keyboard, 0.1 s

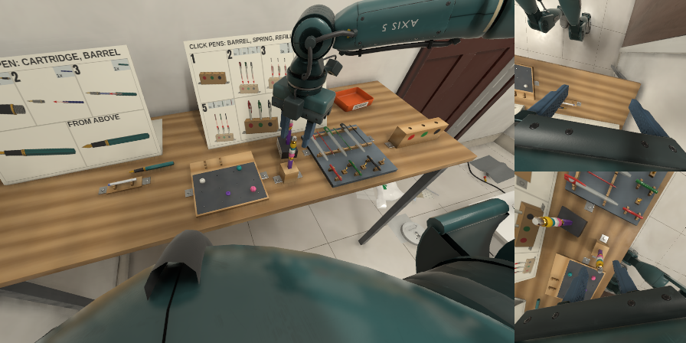R 87 322 368, 0 100 0, 81 0 -59, 45. L -428 189 93, 0 100 0, -96 0 -28, 110. Base. Head -16 51. Camera 477, 0 77 63, 100 0 0

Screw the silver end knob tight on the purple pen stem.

R> d1 r13 s2
